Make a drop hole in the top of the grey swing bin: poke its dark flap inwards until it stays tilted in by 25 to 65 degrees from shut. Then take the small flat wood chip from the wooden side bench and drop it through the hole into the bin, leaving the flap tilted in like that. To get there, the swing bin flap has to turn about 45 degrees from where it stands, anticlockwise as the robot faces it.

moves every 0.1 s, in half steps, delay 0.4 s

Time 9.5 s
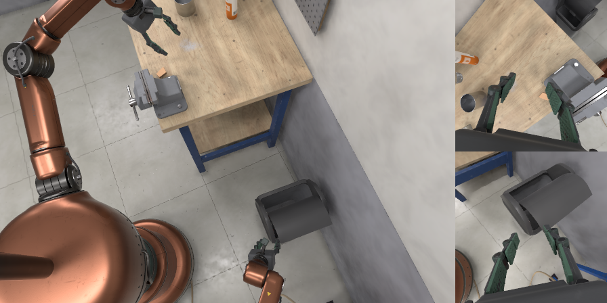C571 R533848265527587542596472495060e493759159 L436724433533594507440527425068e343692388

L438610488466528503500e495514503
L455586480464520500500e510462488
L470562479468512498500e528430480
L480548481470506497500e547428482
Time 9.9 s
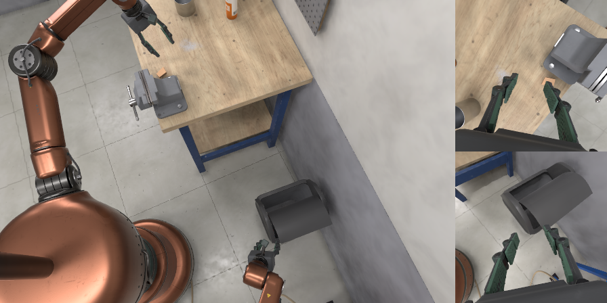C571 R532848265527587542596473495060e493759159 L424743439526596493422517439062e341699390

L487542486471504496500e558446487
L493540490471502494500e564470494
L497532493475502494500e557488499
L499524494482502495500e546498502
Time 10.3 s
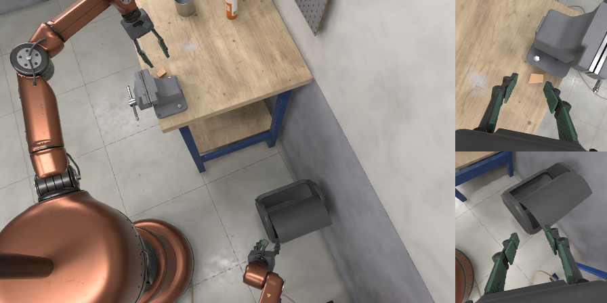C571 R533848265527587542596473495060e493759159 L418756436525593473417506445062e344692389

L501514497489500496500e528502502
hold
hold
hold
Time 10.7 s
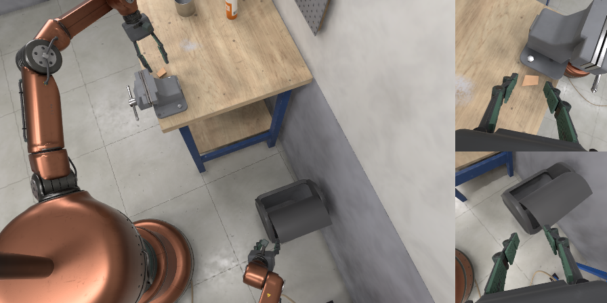C571 R532848265527587542596473495060e493759159 L417761435526588460416500445062e351688388

hold
hold
L499504498500498500500
L498508496500496500500
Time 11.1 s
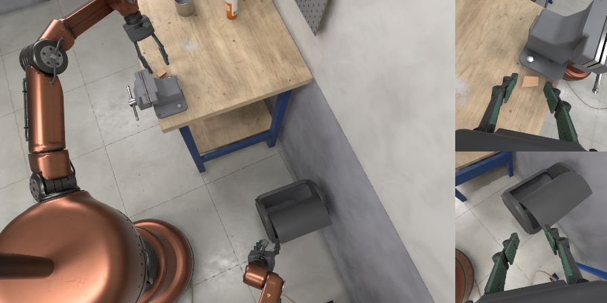C571 R533848265527587542596473495060e493760159 L417762435528586457416500445062e355689388

L498512496502494499500
L498514496503492501500
L499514498
L499516498500494500500
L499516498
L499514498
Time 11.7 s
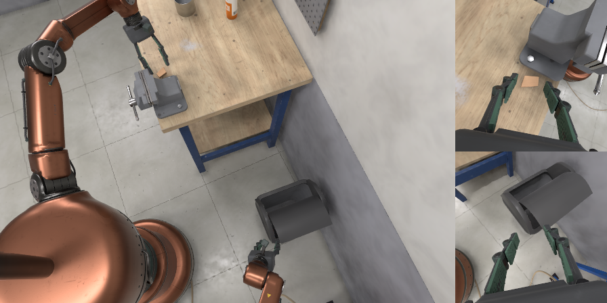C571 R533848265527587542596473495060e493760159 L417764434529586459418500443062e352689388

L499514498
L500514500
L500514500
L500514500
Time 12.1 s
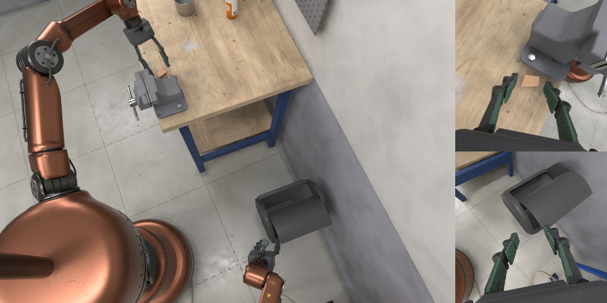C571 R533848265527587542596473495060e493760159 L417766434530587459419500441062e351690388

L500514500
L500516500
L500500500
hold
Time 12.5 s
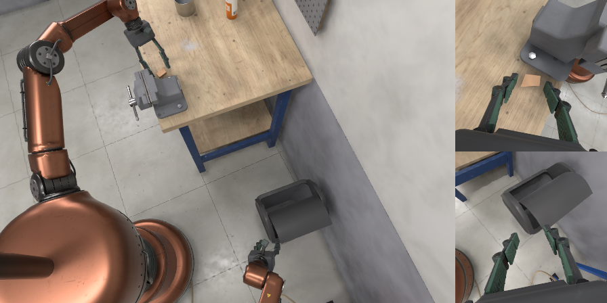C571 R532848265527587542596473495060e493760159 L417768434530586459419500441062e352690389

hold
hold
hold
hold
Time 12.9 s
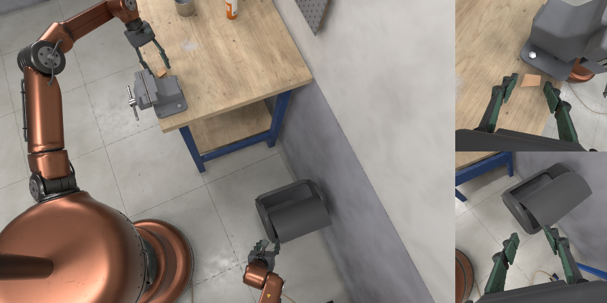C571 R532848265527587542596473495060e493760159 L417768434529586459419500441063e353690389

L499498498
L499498498500500500490
L499496498500500500460
L500498500500500500460
L500498500500500500460
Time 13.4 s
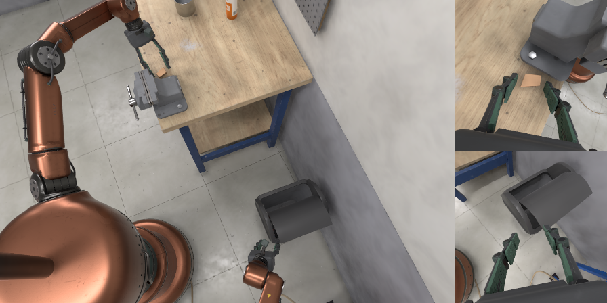C571 R532848265527587542596473495060e493760159 L417768434530586459419500441063e352690389

L500498500500500500460
L500498500500500500460
L500498500502500499490
L500500500502500499490
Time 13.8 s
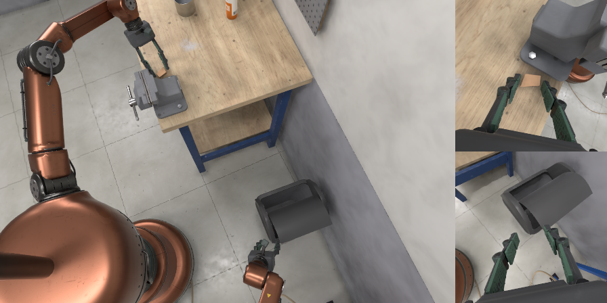C571 R533848265527587542596473495060e493760159 L417768434530586459419500441041e352690389

L499498498500500500490
L499492498
L499482498
L500462500
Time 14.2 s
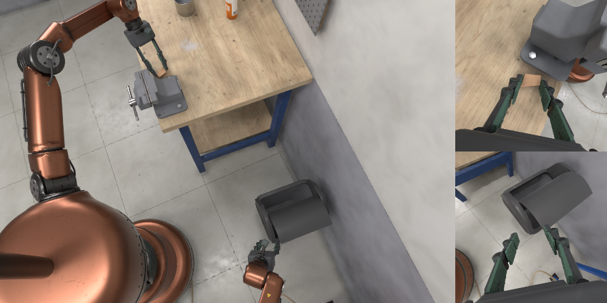C571 R533848265527587542596473495060e493760159 L417768434530587460419500441040e351690389

L499444498
L499430498
L499430498
L499448498
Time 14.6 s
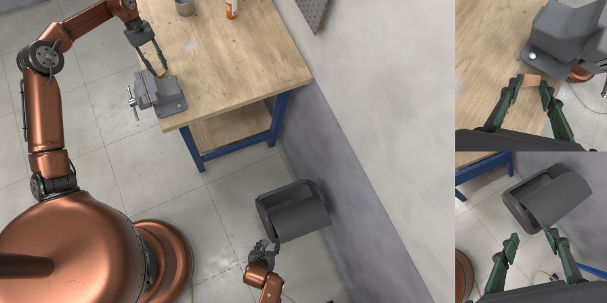C571 R532848265527587542596473495060e493760159 L417766434530587459419500441040e351690388

hold
L499488498
L499496498500500500500
hold
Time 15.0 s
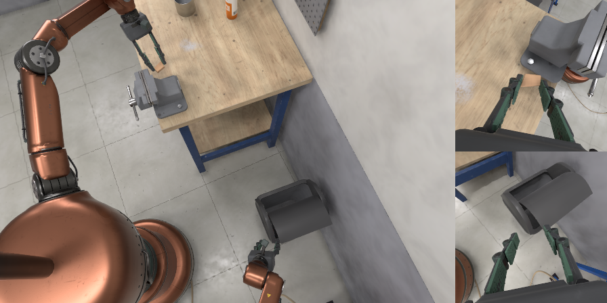C571 R532848265527587542596473495060e493760159 L417756434530587460419500441040e349689388

hold
hold
L505500502503500496500
L512502506505498493500
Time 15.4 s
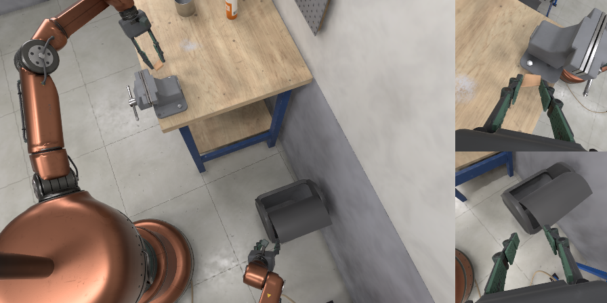C571 R532848265527587542596473495060e493760159 L417755434530587459419500441040e349689388

L523506511512496488500
L536512516515494481500
L554516520522494472500
L570518526525492464500
L586516530528488457500
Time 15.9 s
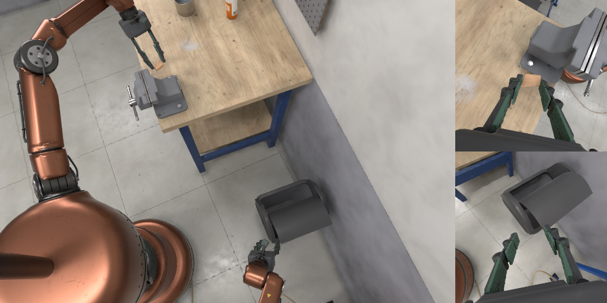C571 R532848265527587542596473495060e493760159 L418755435531587461419502441040e347690388

L594510532527484456500
L608500530527482456500
L621490526526480456500
L636480519523480460500
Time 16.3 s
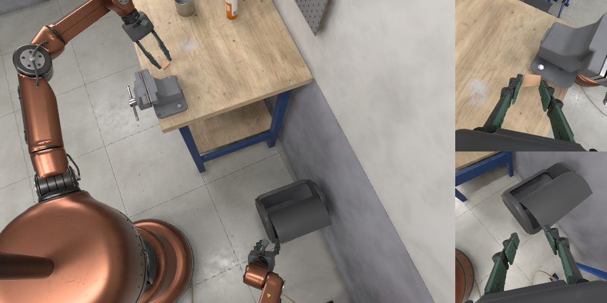C571 R532848265527587542596473495060e493760159 L426758437544585471423520440040e338705391

L643470511520478464500
L639460502515480471500
L629456495510482480500e551488513
L616456491505484487500
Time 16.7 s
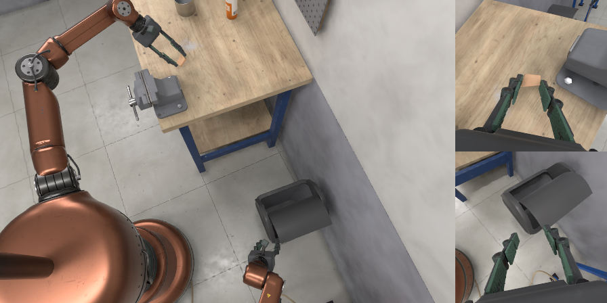C571 R532848265527587542596473495060e493760159 L440758441562577485434541438040e335713392

L609454487503484492500
L605454482500484496500
L609452476499484498500
L614450469496482502500
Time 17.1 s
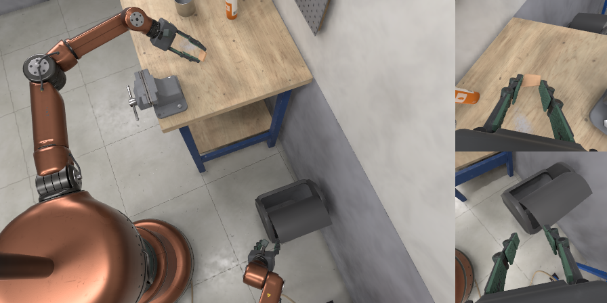C571 R532848265527587542596473495060e493760159 L461754442575567499448557436040e340715394

L621448461496482506500
L628446451494480510500
L630448443494478514500
L632454434491478518500
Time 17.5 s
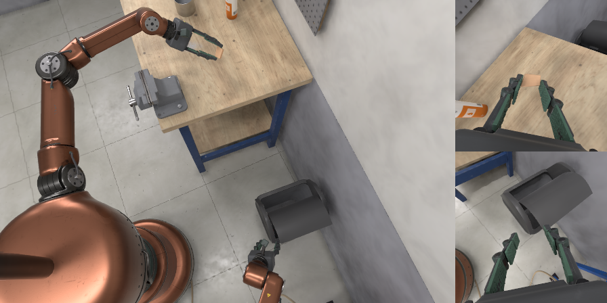C571 R532848265527587542596473495060e493760159 L480746439576564506456558432040e354716397

L630462424492476520500
L627474414491476522500
L621488406489476523500
L615504398488476526500
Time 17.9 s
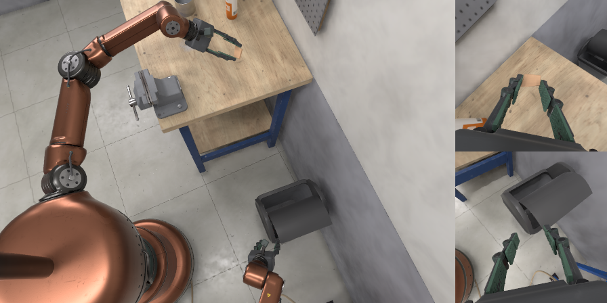C571 R533848265527587542596473495060e493760159 L499739432572568510460553426040e375716397

L608522392488476526500
L599540388488478526500
L586556385489478523500
L575570384490480520500
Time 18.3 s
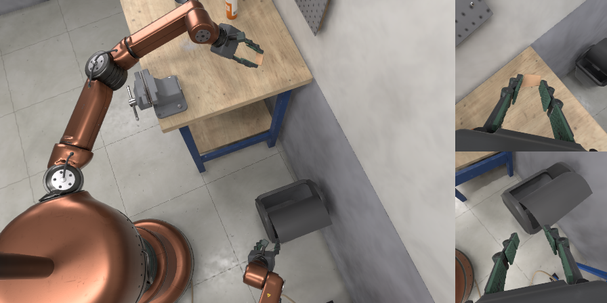C571 R533848265527587542596473495060e493760159 L516735421564576514463546419040e394713394

L564582384491480518500
L555592389491482518500
L547600391490484516500
L538608395491486513500
